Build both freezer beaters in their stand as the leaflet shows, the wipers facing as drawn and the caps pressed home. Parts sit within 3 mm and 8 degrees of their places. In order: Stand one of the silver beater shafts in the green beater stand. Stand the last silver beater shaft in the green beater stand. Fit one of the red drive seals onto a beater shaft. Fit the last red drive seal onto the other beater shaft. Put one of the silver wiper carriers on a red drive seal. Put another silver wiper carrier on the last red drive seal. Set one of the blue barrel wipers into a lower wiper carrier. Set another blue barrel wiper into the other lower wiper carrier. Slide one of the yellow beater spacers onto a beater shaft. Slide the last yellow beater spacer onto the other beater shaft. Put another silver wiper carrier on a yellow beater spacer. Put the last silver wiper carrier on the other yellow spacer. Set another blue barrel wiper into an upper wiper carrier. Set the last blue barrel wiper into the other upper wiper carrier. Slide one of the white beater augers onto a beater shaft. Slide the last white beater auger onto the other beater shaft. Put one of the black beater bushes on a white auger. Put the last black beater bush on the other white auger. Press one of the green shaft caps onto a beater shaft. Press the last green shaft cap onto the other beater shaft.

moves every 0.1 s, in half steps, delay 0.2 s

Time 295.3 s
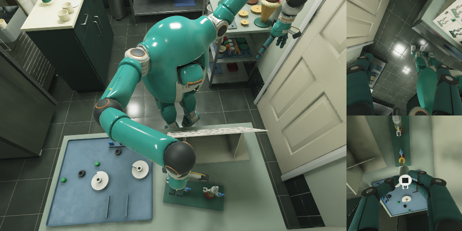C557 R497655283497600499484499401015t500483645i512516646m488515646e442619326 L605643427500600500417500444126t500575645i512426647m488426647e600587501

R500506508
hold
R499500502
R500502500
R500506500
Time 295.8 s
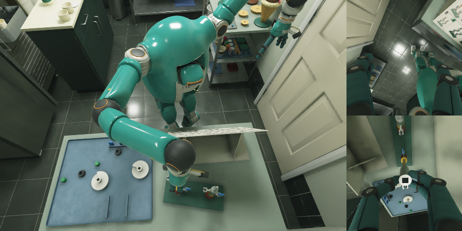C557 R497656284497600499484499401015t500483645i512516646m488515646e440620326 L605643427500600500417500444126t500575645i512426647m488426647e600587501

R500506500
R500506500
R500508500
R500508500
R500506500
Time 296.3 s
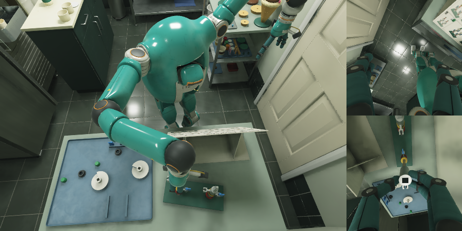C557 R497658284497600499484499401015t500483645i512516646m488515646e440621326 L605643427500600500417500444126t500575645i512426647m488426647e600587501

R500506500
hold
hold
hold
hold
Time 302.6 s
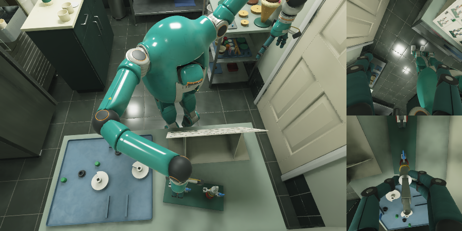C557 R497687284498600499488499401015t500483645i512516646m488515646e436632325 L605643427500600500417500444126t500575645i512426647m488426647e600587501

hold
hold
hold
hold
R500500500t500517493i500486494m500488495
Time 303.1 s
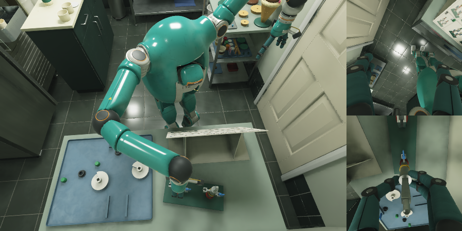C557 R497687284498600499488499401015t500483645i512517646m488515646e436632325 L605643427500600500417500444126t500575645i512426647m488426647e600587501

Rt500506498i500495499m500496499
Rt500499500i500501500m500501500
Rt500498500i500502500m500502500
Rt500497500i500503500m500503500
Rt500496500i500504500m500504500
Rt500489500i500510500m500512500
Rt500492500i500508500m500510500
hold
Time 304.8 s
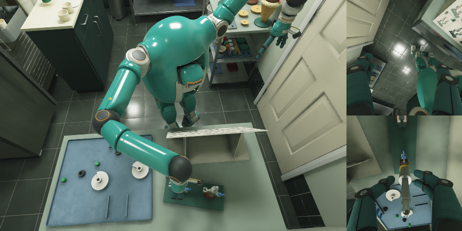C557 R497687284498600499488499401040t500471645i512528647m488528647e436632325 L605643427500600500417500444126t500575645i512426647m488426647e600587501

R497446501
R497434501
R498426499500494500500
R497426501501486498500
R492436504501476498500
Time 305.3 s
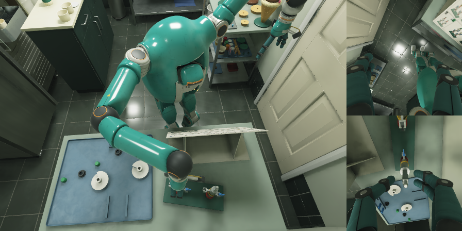C557 R497672284498600499490499401040t500471645i512528647m488528647e437626326 L605643427500600500417500444126t500575645i512426647m488426647e600587501

R486450504501470496500i500499500m500499500
R479474508503468499500
R471496514502466501500
R467506519500466500500t500504499i500497499m500497499
R466504521500466500500t500502500i500498500m500498500e458494514
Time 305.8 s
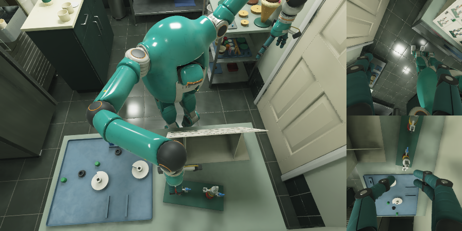C557 R492661287500600500517500401039t500471645i512527647m488528647e433623327 L605643427500600500417500444126t500575645i512426647m488426647e600587501

R469504520500466500500t500503499i500497499m500497499
R469506520500466500500t500500501i500499500m500499500
R467510519502466501500t500502500i500498500m500498500
R469506518502466501500t500501501i500499501
R469504518500468500500t500503500i500498500m500497500
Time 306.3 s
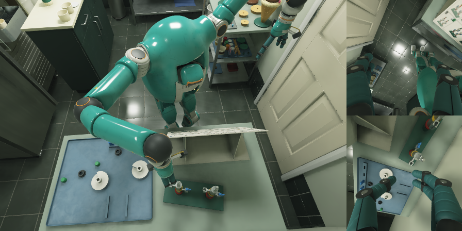C557 R483663292500600500548500412033t500474645i512525646m488525646e422622331 L605643427500600500417500444126t500575645i512426647m488426647e600587501

R469504520500468500500t500499500i500501500m500501500
R469506520500466500500t500500501i500499500m500500501
R469508518500466500500t500500501m500501500
R467508517502466501500t500504499i500497499m500497499
R467506519502466501500t500501500i500499500m500499500
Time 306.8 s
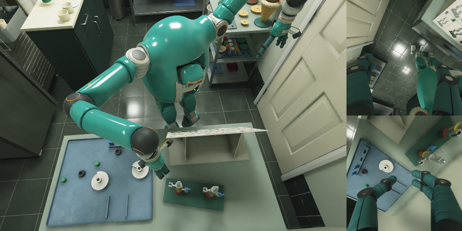C557 R475665297500600499573499432032t500475646i512523647m488524647e412622336 L605643427500600500417500444126t500575645i512426647m488426647e600587501

R469504520500468500500t500501499i500499500m500499500
R469504518500468500500i500501500m500501500
R469504518500466500500t500504499i500498500m500498500
R467504517500466500500t500501500
R467504517502466501500t500503499i500497499m500497499
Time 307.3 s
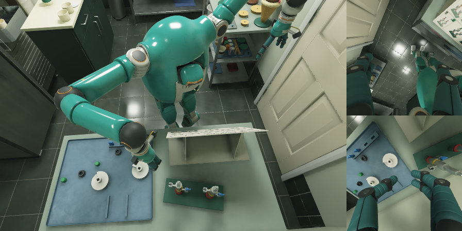C557 R466666302500600499591500459028t500478645i512522646m488523646e403620342 L605643427500600500417500444126t500575645i512426647m488426647e600587501

R467504517502466501500t500500501i500499500m500498500
R469506520500466500500t500502500i500498500m500498500
R470508522498468499500t500507498i500495499m500495499
R472514523498468499500t500501500i500499500m500499500
R474518523498466499500t500498501i500501501m500501501
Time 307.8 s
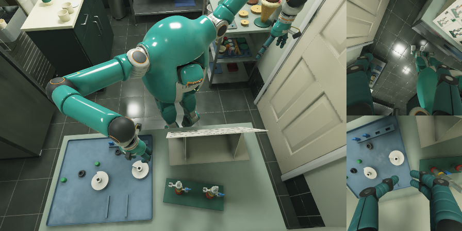C557 R457668308500600499599500490021t500481645i512519646m488519646e396617350 L605643427500600500417500444126t500575645i512426647m488426647e600587501

R476522524499466497500
R477522526499466497500
R477522526498466499500
R475520526498468499500t500499500
R473520525499468497500
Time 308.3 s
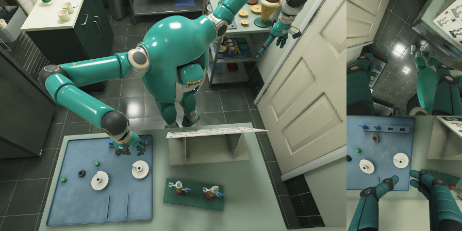C557 R450673315502600497597499523023t500480645i512520647m488520647e389612360 L605643427500600500417500444126t500575645i512426647m488426647e600587501

R473520525497466497500e481488542
R473522525497466497500
R474522523498466499500
R473520525498466499500
R473520525499468497500
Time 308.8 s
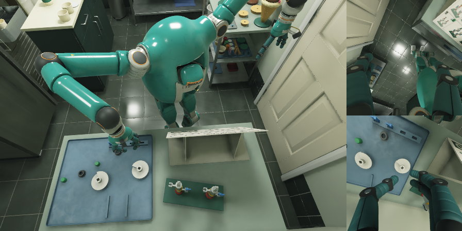C557 R443679321505600496585498552024t500479645i512520647m488520647e384608371 L605643427500600500417500444126t500575645i512426647m488426647e600587501

R475518526497468497500
R475518526496466499500
R476520524498466499500
R476522524498466499500
R474522523497466497500
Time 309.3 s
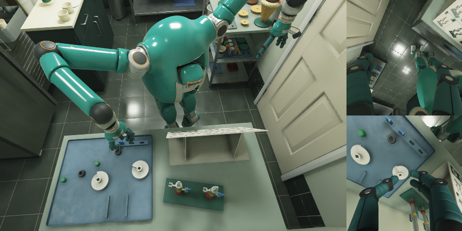C557 R436685328508600496565498576024t500479645i512520647m488520647e382605382 L605643427500600500417500444126t500575645i512426647m488426647e600587501

R473522525497466497500
R473522525498466499500
R475522526498468499500
R473524525499468497500
R473526525499466497500
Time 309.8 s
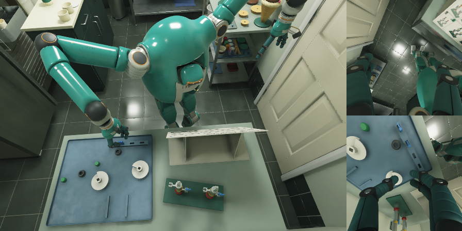C557 R429691335511599496537500593024t500479645i512520647m488520647e380603391 L605643427500600500417500444126t500575645i512426647m488426647e600587501

R471532525499466497500
R472538523499466496500
R471540518499466496500
R474542517499468496500
R479546514499474496500e495512496
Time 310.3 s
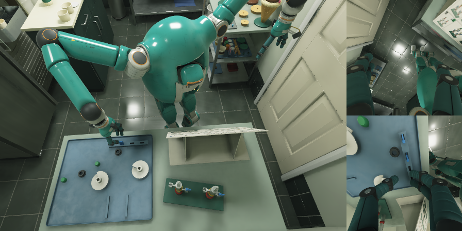C557 R422700342515599499506500600024t500479645i512520647m488520647e379604396 L605643427500600500417500444126t500575645i512426647m488426647e600587501

R486548510499482497500
R494546505
R499536502
R502520501
hold
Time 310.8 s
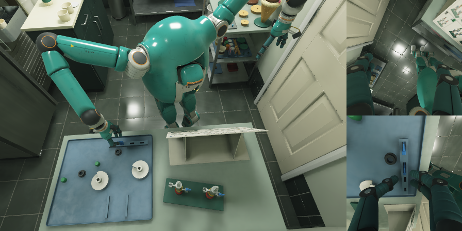C557 R419712344518598501492500600024t500479645i512520647m488520647e379606392 L605643427500600500417500444126t500575645i512426647m488426647e600587501

R500500500500500500500
hold
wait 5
R500506500
R499510502
R499514502
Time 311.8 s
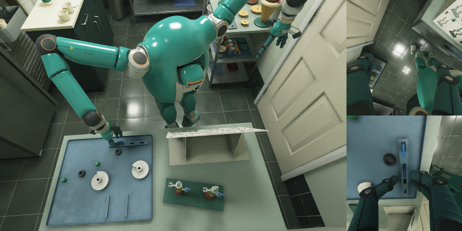C557 R419713344517598501492500600024t500479645i512520647m488520647e379606391 L605643427500600500417500444126t500575645i512426647m488426647e600587501

R498518499
R499518497
R500518500
R500516500
R500512500
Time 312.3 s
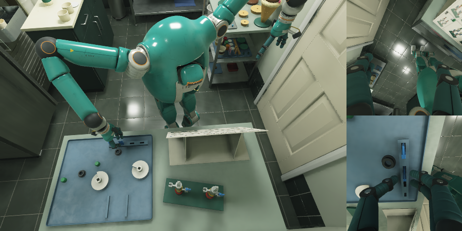C557 R419717344518598501492500600024t500479645i512520647m488520647e379607387 L605643427500600500417500444126t500575645i512426647m488426647e600587501

R500506500
hold
hold
Rt500504500i500495500m500495500
Rt500505500m500494500
Rt500505500i500494500
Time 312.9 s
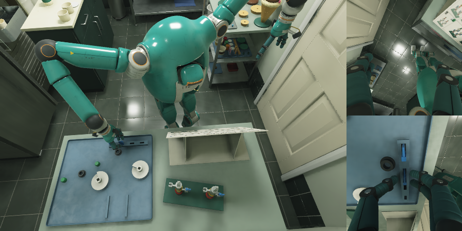C557 R419720344517598501492500600024t500479645i512520647m488520647e379608386 L605643427500600500417500444126t500575645i512426647m488426647e600587501

Rt500505500i500494500m500494500
Rt500505500i500494500m500494500
Rt500505500i500494500m500494500
Rt500505500i500494500m500494500
Rt500505500i500494500m500494500
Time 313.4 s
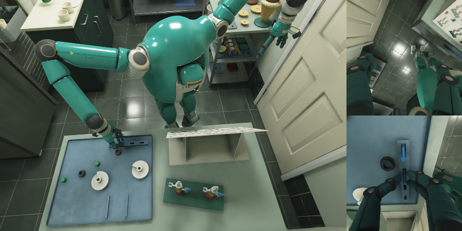C557 R419720344517598501492500600007t500487645i512511647m488511647e379608386 L605643427500600500417500444126t500575645i512426647m488426647e600587501

Rt500502499i500498499m500497499
R500502500t500506496i500496497m500494496
Rt500511494i500494496m500491495
Rt500512494i500493496
Rt500511495m500491496
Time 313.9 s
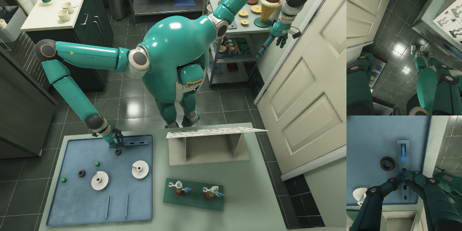C557 R419720344517598501492500600001t500489645i512507646m488508647e379608385 L605643427500600500417500444126t500575645i512426647m488426647e600587501

Rm500490496
hold
Rt500511495
Ri500493497
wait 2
R500484500
R500468500
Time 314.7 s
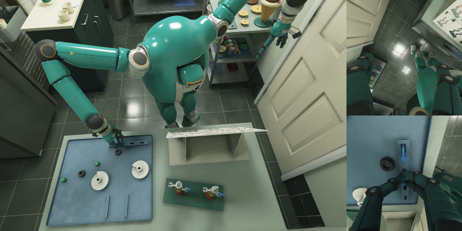C557 R419720344517598501492500600000t500490645i512506646m488508647e379608385 L605643427500600500417500444126t500575645i512426647m488426647e600587501

R502450501
R507438498e494494546
R524436484500502500500
R544440472500504500500
R552444466502504501500
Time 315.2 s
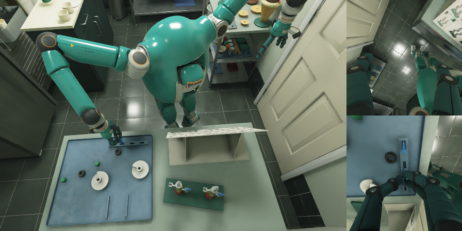C557 R421706343517598501492501600000t500490645i512506646m488508647e378606394 L605643427500600500417500444126t500575645i512426647m488426647e600587501

R553444464501504503500i500494498m500489495
R553442464499506502500
R555442465500506500500
R555442465500504500500
R555442465500504500500
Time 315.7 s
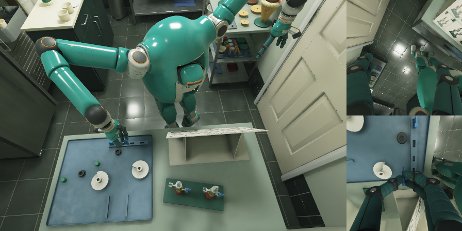C557 R435690333516599500497500600000t500490644i512507646m488508647e380607386 L605643427500600500417500444126t500575645i512426647m488426647e600587501

R557450463502506501500
R561458460502506501500
R565460459502506501500
R567458460502506501500
R566460462502504501500
